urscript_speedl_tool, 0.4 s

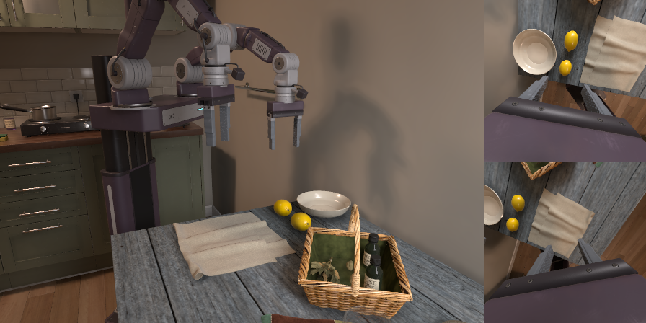R -68 193 901, 0 100 0, -48 0 -88, 59. L 138 258 1109, 0 100 0, -93 0 -36, 80. Camera 1297, 0 27 96, 100 1 0

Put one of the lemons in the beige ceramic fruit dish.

speedl(in_tool([-0.001, -0.002, 0.104, 0.00, 0.00, 0.00]), a=5) # right
rq_move(118) # right
speedl(in_tool([-0.002, 0.001, 0.104, 0.00, 0.00, 0.00]), a=5) # left
rq_move(70) # left
